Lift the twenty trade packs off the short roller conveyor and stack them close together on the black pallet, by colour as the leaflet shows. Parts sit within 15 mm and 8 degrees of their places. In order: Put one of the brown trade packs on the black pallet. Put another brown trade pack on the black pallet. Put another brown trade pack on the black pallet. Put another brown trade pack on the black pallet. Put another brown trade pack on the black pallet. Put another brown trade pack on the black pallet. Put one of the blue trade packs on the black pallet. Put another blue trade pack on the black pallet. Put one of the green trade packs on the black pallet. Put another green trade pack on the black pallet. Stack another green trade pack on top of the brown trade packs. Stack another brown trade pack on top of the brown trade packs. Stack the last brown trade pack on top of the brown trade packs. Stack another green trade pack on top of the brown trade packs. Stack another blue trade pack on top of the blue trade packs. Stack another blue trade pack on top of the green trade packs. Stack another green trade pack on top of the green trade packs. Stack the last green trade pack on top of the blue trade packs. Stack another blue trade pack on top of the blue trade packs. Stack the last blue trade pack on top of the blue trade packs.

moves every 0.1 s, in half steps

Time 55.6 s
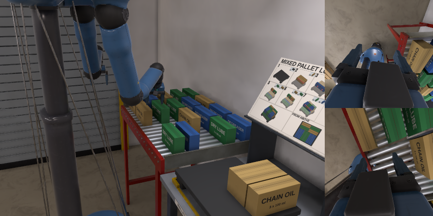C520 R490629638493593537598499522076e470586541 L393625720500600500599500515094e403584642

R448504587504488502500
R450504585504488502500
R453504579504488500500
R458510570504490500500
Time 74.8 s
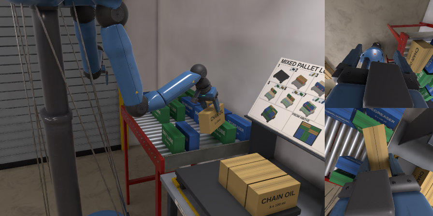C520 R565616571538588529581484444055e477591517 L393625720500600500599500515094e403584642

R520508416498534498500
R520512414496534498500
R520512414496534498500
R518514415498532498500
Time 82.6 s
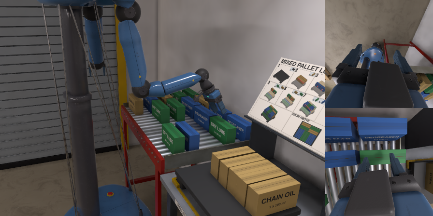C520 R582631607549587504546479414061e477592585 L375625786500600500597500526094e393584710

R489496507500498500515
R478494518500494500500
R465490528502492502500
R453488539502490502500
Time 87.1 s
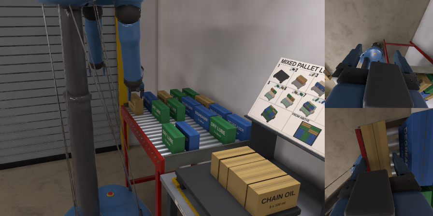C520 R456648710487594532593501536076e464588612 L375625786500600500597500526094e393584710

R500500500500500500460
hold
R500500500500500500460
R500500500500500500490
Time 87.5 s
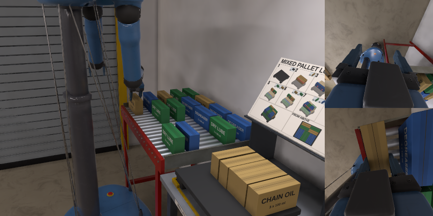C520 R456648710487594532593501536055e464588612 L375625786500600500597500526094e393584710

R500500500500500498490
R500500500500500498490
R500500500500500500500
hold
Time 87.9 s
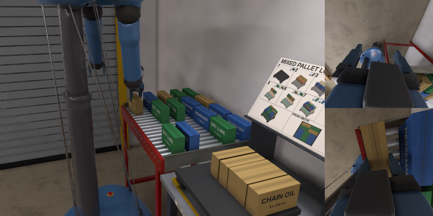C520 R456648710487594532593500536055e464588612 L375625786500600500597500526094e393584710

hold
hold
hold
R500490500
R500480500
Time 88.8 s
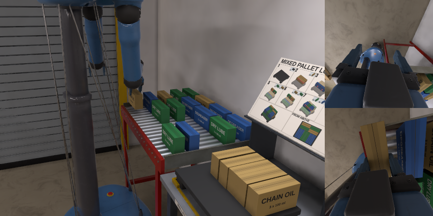C520 R456636710487594532593500536055e464588612 L375625786500600500597500526094e393584710

R511420493500504500500
R524418487500508500500
R547432473498516500500
R571450460498524500500
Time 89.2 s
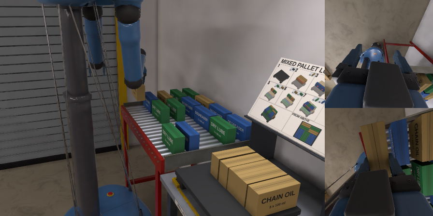C520 R463620706490594532596500528055e465589611 L375625786500600500597500526094e393584710

R584468449498528500500
R589482444496530498500
R589488444496532498500
R589488444496532500500
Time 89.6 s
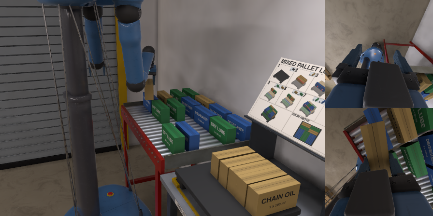C520 R482617694498595531600500505055e468591604 L375625786500600500597500526094e393584710

R587490440496532500500
R585490439496530500500
R584490437496530500500
R584490435496530498500
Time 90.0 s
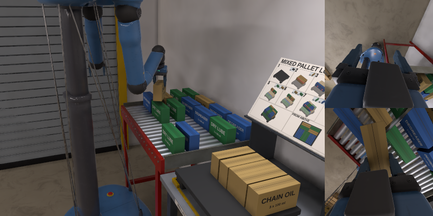C520 R501614681505596528598500483055e470592598 L375625786500600500597500526094e393584710

R582490435496530498500
R580488433496530500500
R578490432498530500500
R576492430498528498500
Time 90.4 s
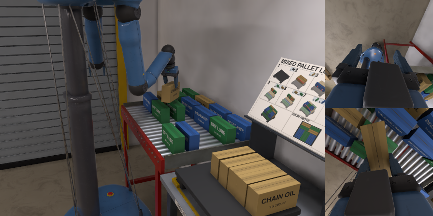C520 R519613667511596525592499461055e472592594 L375625786500600500597500526094e393584710

R575494426496528498500
R575494422496528500500
R572494420496528500500
R568494419496528498500
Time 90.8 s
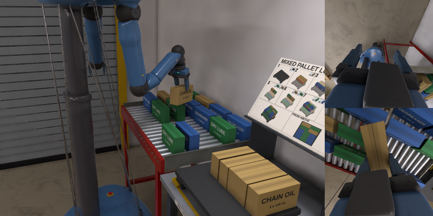C520 R535612650516597519582498443055e474592591 L375625786500600500597500526094e393584710

R564494417498526496500
R562494415498524498500
R558496412496524498500
R554498412496524498500
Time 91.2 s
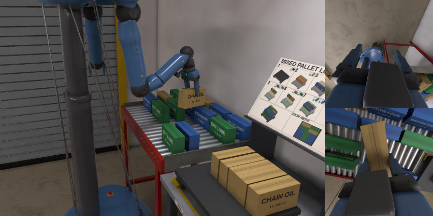C520 R548611632521597515570496429055e475593589 L375625786500600500597500526094e393584710

R549500409496522496500
R545500406496520496500
R539504402496518496500
R534506399496516496500
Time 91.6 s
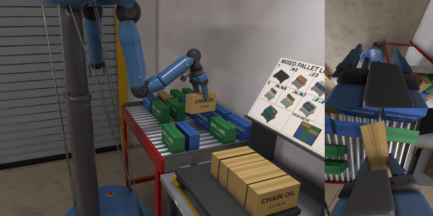C520 R558612611525596510560493420055e476593586 L375625786500600500597500526094e393584710

R526506398497514494500
R520506398497514494500
R516506397497512494500
R514506397497510494500
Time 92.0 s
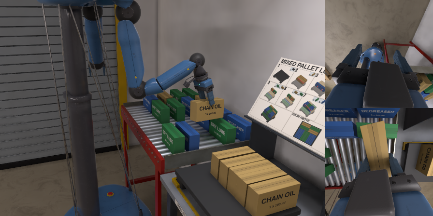C520 R563614589530595506552489415055e473593583 L375625786500600500597500526094e393584710

R512506397495510493500
R512508397495510493500
R512508397494510495500
R512508397494510495500
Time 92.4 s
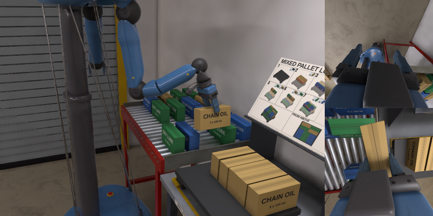C520 R566616567534594501545484412055e473593580 L375625786500600500597500526094e393584710

R512510399497510494500
R511512401497510494500
R512516409494508495500
R512524417494508495500
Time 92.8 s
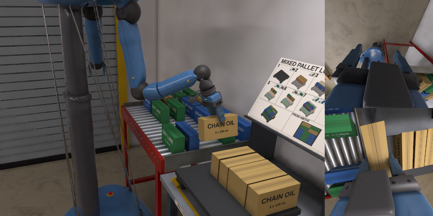C520 R569620547538593496539481410055e476592577 L375625785500600500597500526094e393584710

R510536431
R508544447498504498500
R508550465
R507552477
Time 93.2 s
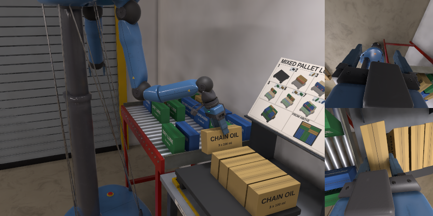C520 R571630536539592495537479409055e478592575 L375625785500600500597500526094e393584710

R504550482
R504544484
R504536484
R504530486
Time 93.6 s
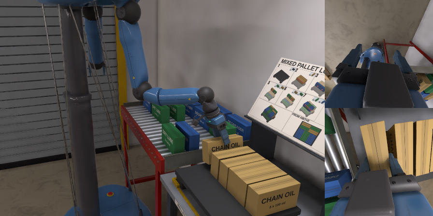C520 R573640533539592495536479409055e479592574 L375625786500600500597500526094e393584710

R503524490
R501520494
R498514498
R498508500
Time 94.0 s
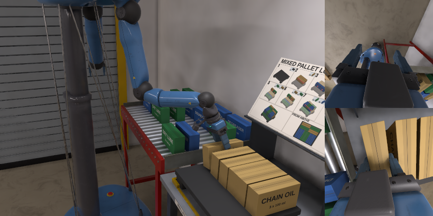C520 R573644532539592495536479409055e480592573 L375625786500600500597500526094e393584710

R498504500
hold
hold
hold
R500506500500500500514
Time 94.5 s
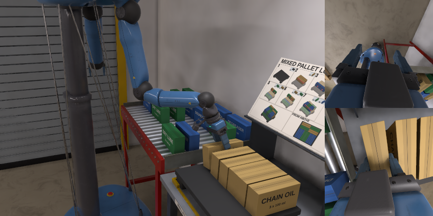C520 R573644532539592495536479409055e480592573 L375625786500600500597500526094e393584710

R500506500500500500506
hold
hold
R500498500
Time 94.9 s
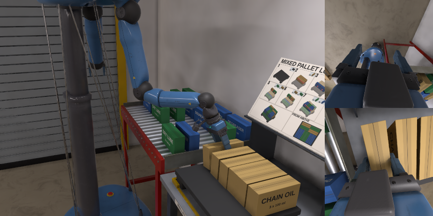C520 R573645531539592494536479409061e480592573 L375625785500600500597500526094e393584710

R498494502
R500486502
R500482500
R500478498
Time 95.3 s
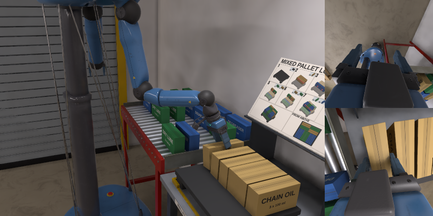C520 R573642532539592494536479409061e480592573 L375625786500600500597500526094e393584710

R500474500
R500470500
R500468500
R500468498
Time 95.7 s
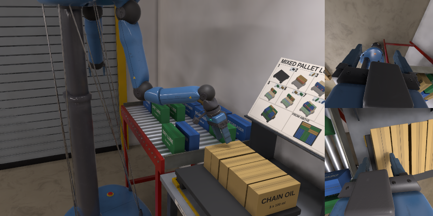C520 R573636532539592494536479409061e480592573 L375625786500600500597500526094e393584710

R500472500
R500480500
hold
hold
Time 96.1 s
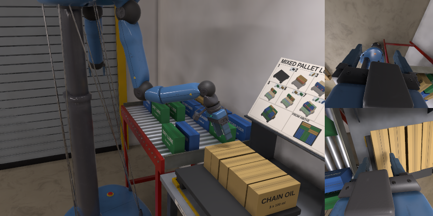C520 R573632532539592494536479409061e481591573 L375625786500600500597500526094e393584710

hold
hold
R500486502500502500506
R497470506
R490456513500508500500
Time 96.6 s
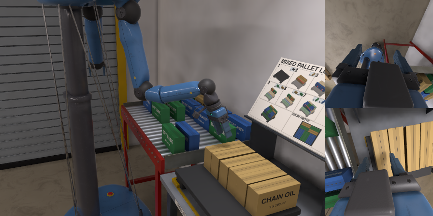C520 R573629532539592494535479409061e481591573 L375625786500600500597500526094e393584710

R483450522500514500500
R476456535500522500500
R468466547500530500500
R466476552500532500500
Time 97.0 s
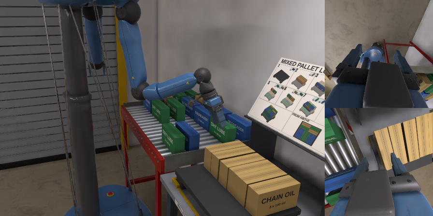C520 R568619539538592487520479404067e476593577 L375625785500600500597500526094e393584710

R464484554500534500500
R464492552500534500500
R462498552500534500500
R462500552502534500500
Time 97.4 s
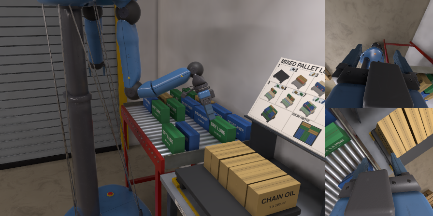C520 R559617551534591477494478403067e467593581 L375625786500600500597500526094e393584710

R464502552502534500500
R466504550502534500500
R466508546502534500500
R469510545502534498500
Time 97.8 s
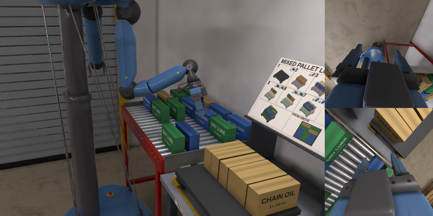C520 R551618562527592470469479407067e461593582 L375625786500600500597500526094e393584710

R469512541504534498500
R472514537504532498500
R474518535504532498500
R474520531506534499500
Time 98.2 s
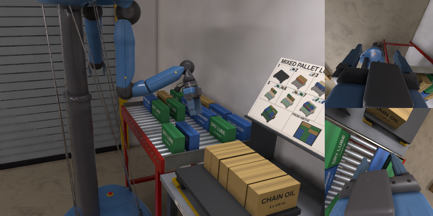C520 R545621571520592466446482418067e458593581 L375625786500600500597500526094e393584710

R477524528506534497500
R479528522507534495500
R484530518507532493500
R484532514507532493500
